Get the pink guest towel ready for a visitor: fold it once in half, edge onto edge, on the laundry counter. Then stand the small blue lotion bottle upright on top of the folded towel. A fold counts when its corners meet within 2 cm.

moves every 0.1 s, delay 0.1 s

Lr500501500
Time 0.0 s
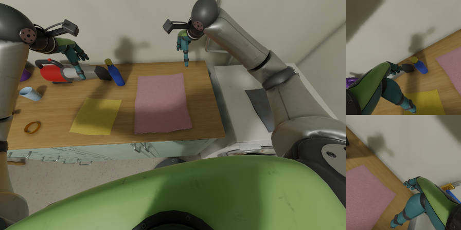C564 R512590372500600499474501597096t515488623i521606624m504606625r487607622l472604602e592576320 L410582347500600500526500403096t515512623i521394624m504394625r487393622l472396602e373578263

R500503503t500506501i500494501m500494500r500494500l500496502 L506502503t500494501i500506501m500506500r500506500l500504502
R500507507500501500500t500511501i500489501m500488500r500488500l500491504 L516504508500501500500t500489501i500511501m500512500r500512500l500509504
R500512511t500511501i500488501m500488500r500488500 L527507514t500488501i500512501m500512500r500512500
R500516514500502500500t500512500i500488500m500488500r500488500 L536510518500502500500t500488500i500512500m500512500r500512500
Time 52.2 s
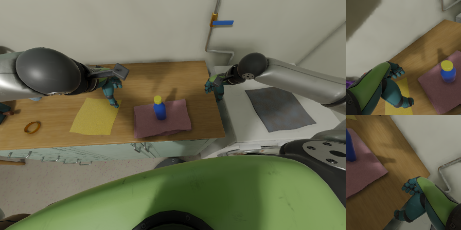C564 R548614332509598482457521588060t515509624i521584625m504585625r488585621l472587609e632564283 L450584313499600500513500401073t515497624i521410626m504409626r488409622l473408608e370536265

done
